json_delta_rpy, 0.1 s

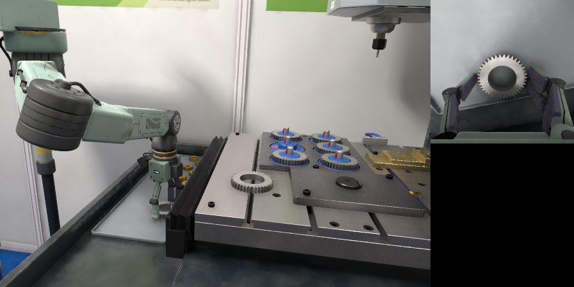R 522 64 660, 0 0 -100, 26 97 1, 89. Base. Camera 774 -747 1111, -14 95 -29, 99 16 4

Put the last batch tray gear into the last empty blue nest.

{"arm": {"position": {"x": -0.1, "y": -0.4, "z": -0.8}}}
